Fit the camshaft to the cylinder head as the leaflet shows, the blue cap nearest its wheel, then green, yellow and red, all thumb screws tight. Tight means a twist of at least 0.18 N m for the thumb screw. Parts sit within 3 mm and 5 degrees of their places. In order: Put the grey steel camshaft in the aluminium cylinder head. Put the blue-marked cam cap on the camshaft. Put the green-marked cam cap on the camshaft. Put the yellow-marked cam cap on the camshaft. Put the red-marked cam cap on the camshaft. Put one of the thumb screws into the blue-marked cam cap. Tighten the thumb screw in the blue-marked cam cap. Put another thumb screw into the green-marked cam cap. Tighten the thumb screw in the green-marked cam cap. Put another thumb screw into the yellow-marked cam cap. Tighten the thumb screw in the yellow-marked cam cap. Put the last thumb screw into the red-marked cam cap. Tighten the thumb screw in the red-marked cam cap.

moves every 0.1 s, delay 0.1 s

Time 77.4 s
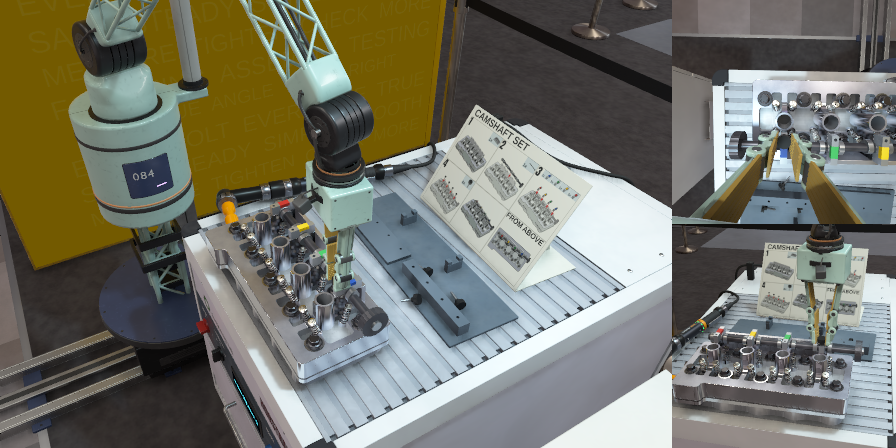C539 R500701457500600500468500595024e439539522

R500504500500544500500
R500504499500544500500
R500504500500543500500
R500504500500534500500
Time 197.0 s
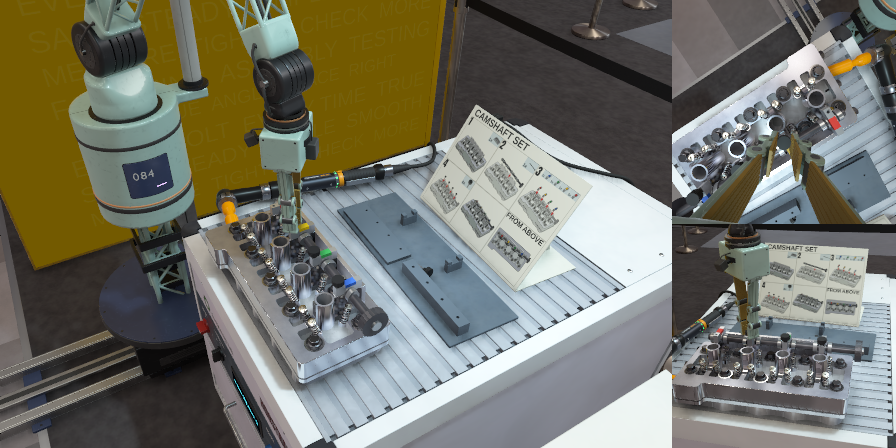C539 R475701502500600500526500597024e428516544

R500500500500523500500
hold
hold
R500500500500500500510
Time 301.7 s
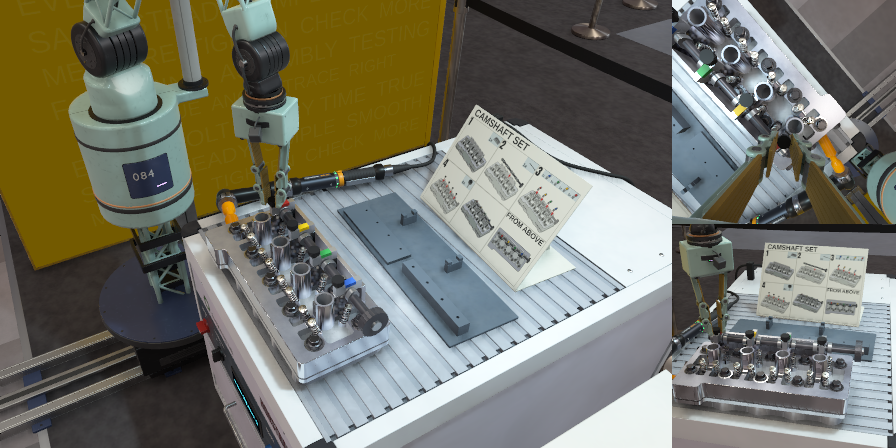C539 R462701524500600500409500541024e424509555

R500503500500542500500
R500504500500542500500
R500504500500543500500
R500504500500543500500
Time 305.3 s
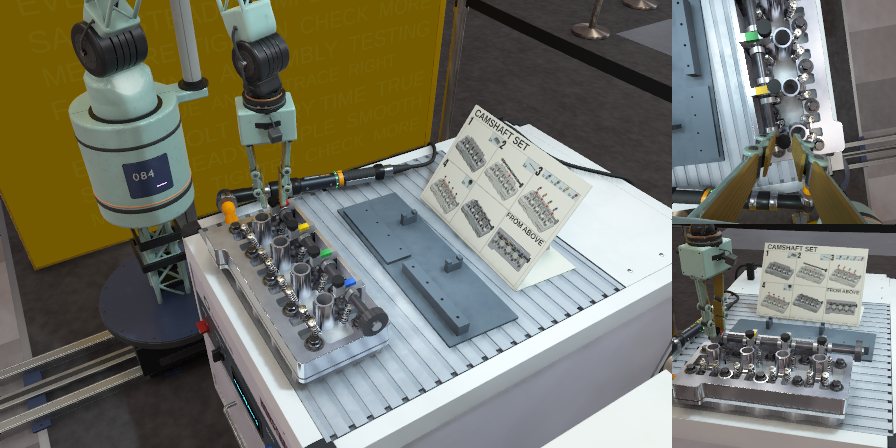C539 R462701524500600500404500472032e424509555

R500500500500458500500
R500500500500458500500
R500500500500458500500
R500500500500457500500
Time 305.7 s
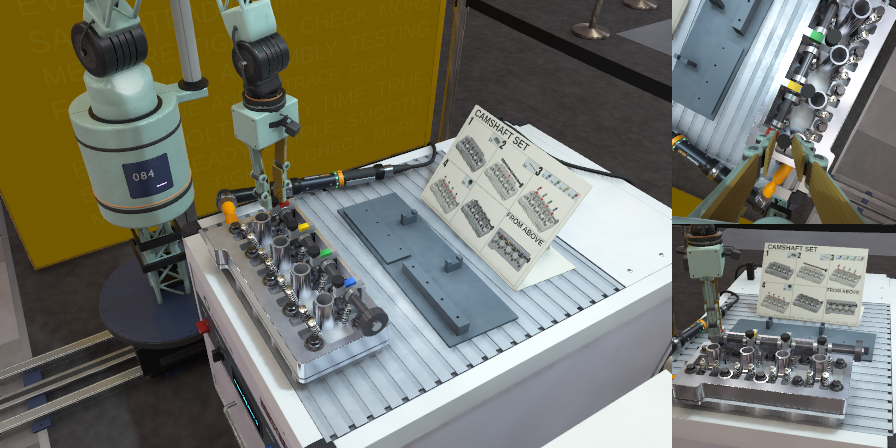C539 R462701524500600500437500422032e424509555

R500499500500457500500
R500499500500458500500
R500500500500458500500
R500500500500458499500
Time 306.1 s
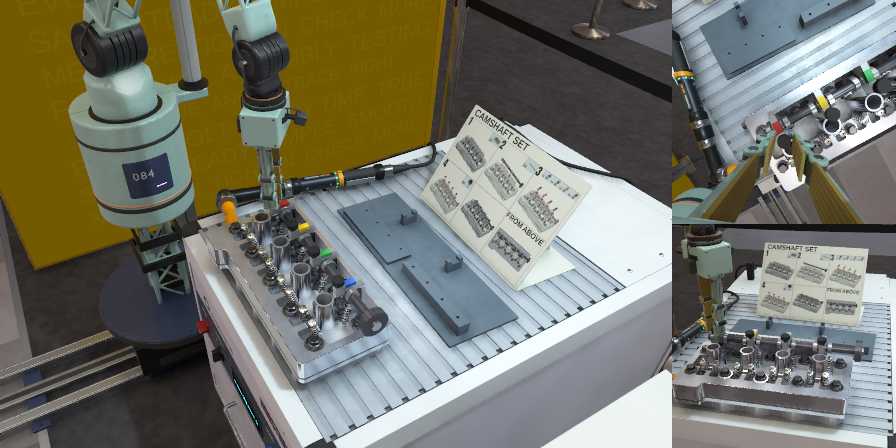C539 R462701524500600500494500400032e424509555

R500500500500457500500
R500499500500457500500
R500500500500458500500
R500500500500458500500
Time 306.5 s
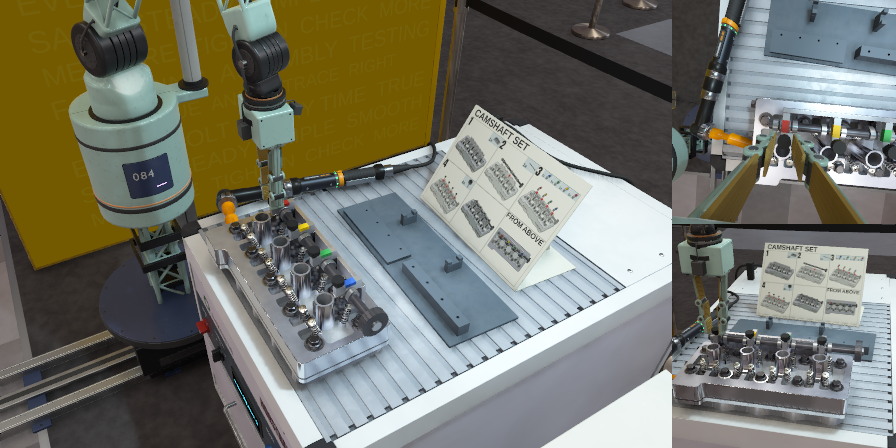C539 R462701524500600500552500415032e424509555

R500500500500458500500
R500500500500458500500
R500500500500457500500
R500499500500457500500
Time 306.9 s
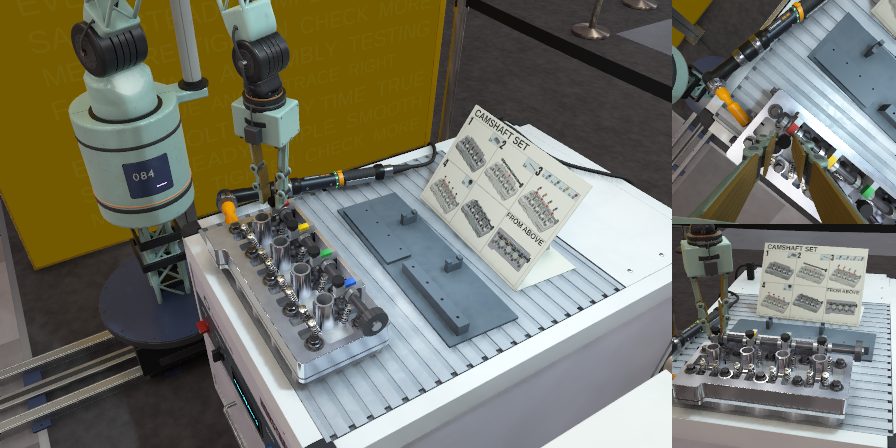C539 R462701524500600500592500460032e424509555

R500499500500458500500
R500500500500458499500
R500500500500458499500
R500500500500459500500
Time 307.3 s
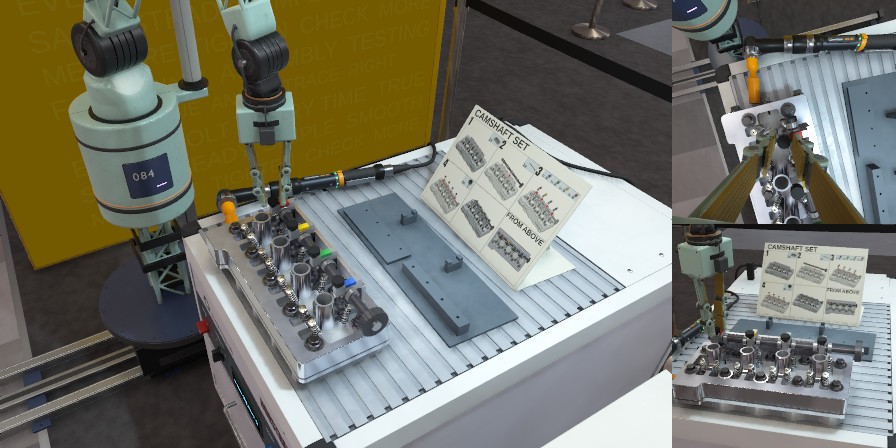C539 R462701524500600500598500520032e424509555

R500499500500473500500
R500500500500489500500
hold
R500500500500500500468
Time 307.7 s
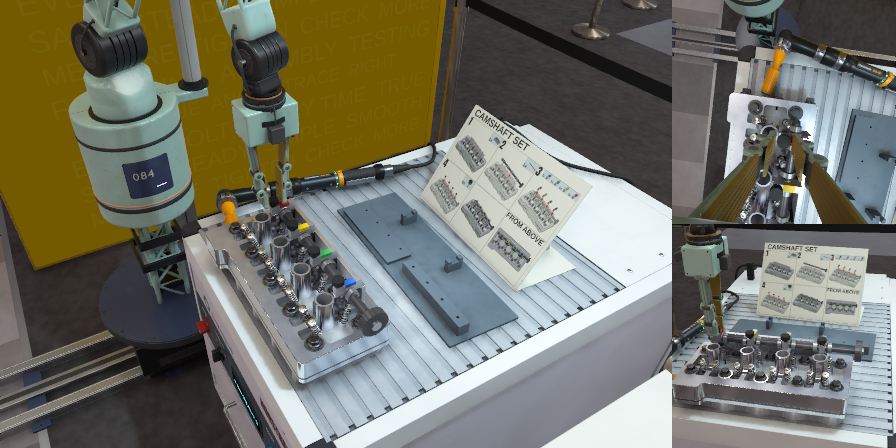C539 R462701524500600500587500550032e424509555

hold
hold
hold
hold
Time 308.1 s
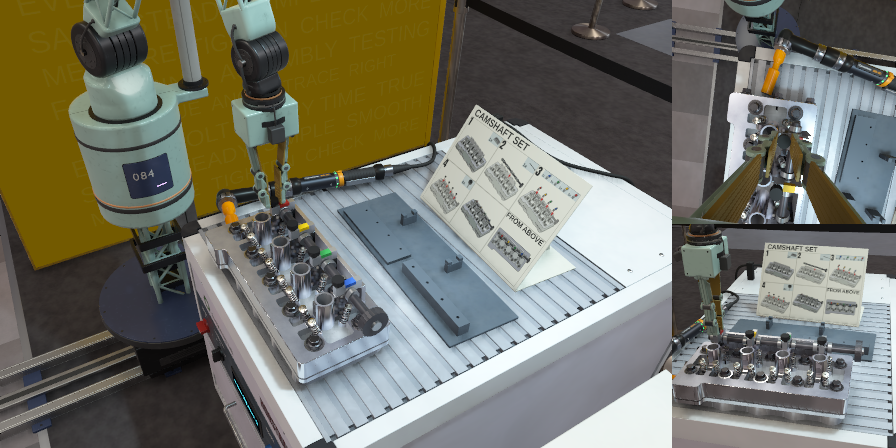C539 R462701524500600500586500550025e424509555

hold
R500500500500502500500
R500500500500516500500
R500500500500532500500
R500500500500541500500
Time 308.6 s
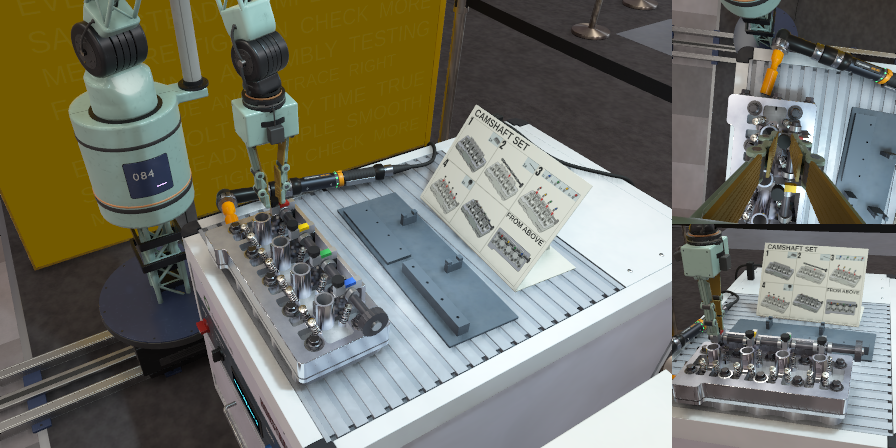C539 R462701524500600500590500543024e424509555

R500500500500542500500
R500500500500542500500
R500500500500542500500
R500500500500543500500
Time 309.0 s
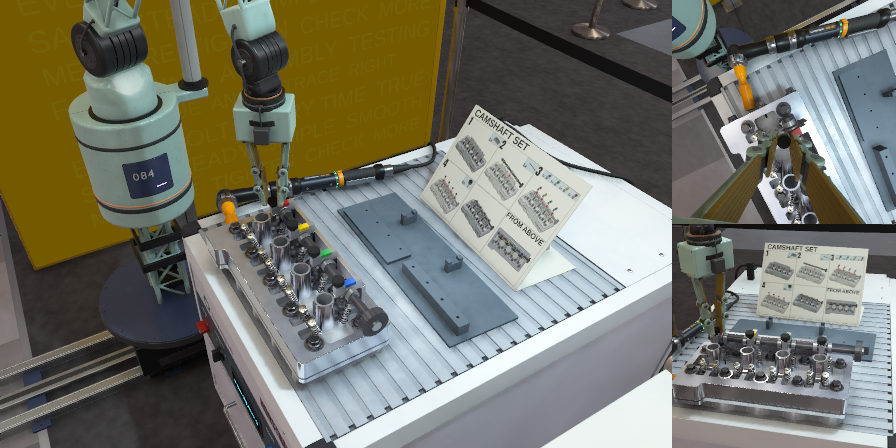C539 R462701524500600500599500485024e424509555

R500500500500543500500
R500500500501543500500
R500500500501542500500
R500500500500542500500
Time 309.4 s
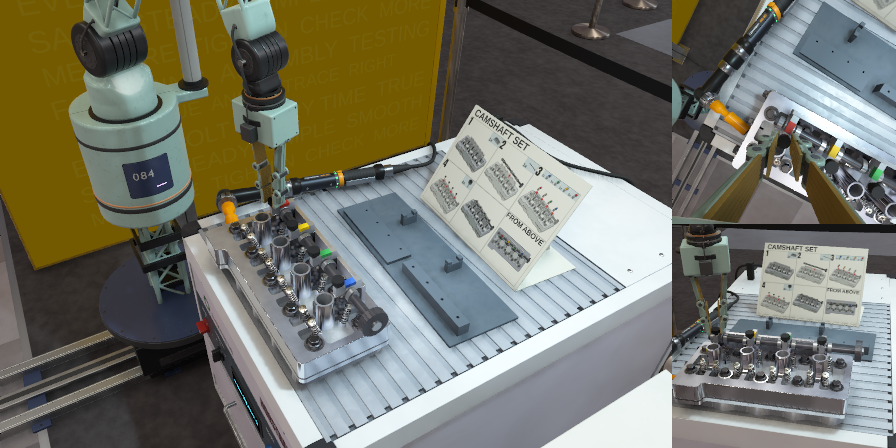C539 R462701524500600500572500431024e424509555

R500500500500542501500
R500500500500543501500
R500500500501543499500
R500500500501543499500
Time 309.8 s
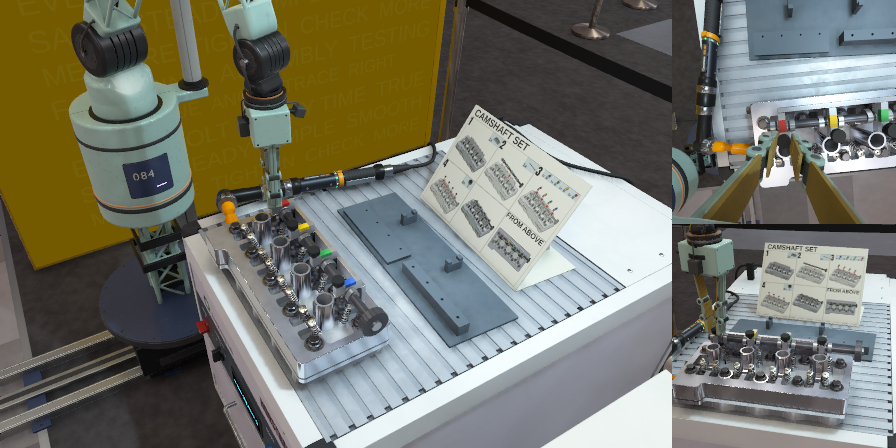C539 R462701524500600500520500402024e424509556

R499500500501542500500
R500500500500542501500
R500500500501543501500
R500500500500543500500
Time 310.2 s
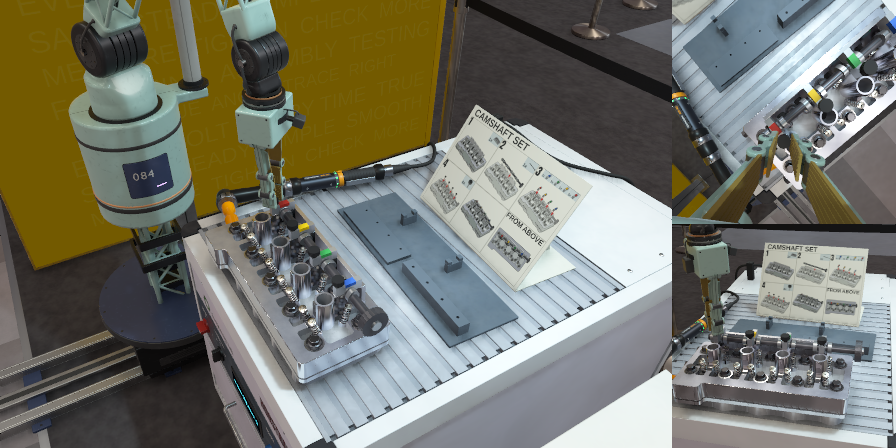C539 R462701524500600500460500408024e424509555

R500500500500542500500
R500500500500542499500
R500501500500543500500
R500501500500543500500
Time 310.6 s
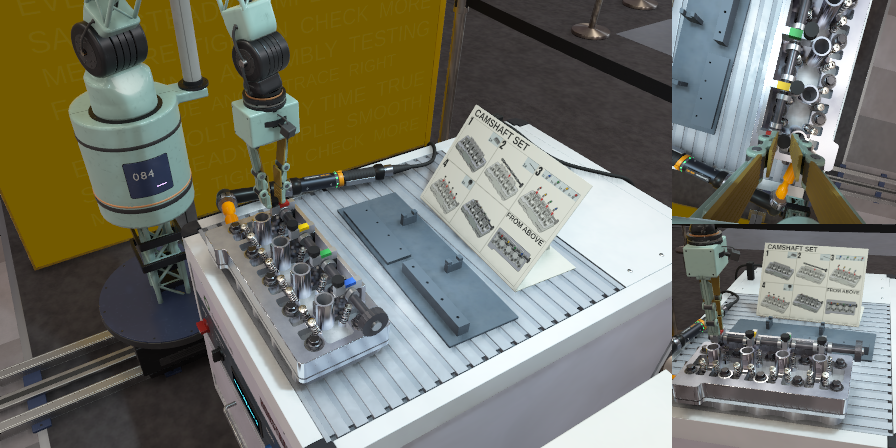C539 R462701524500600500414500448024e424509555

R500501500500543500500
R500502500500543500500
R500502500500543500500
R500503500500543499500
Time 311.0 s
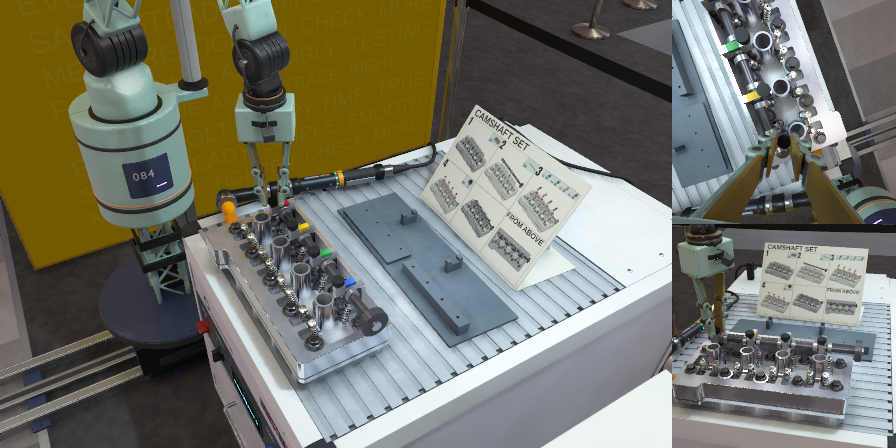C539 R462701524500600500400500507024e424509555

R500503500500544499500
R500503500500544500500
R500503500501544501500
R500503500501544501500
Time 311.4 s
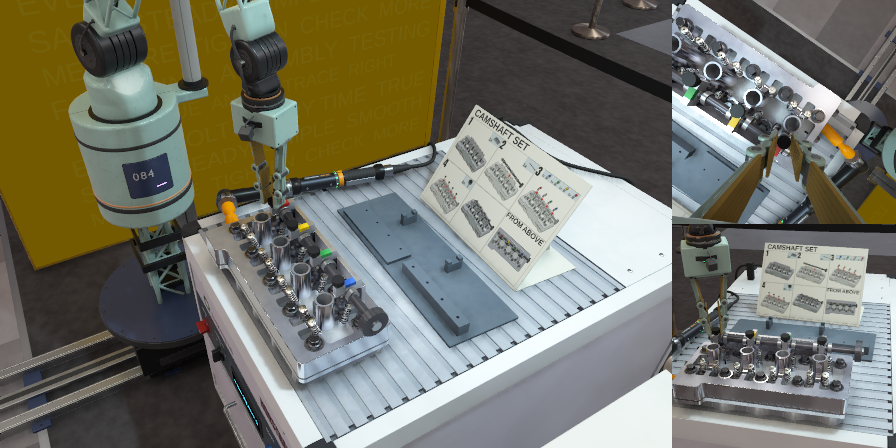C539 R462701524501600500422501562025e424509555

R500503500500544499500
R500502500499543499500
R500502500500544500500
R500501500501544501500
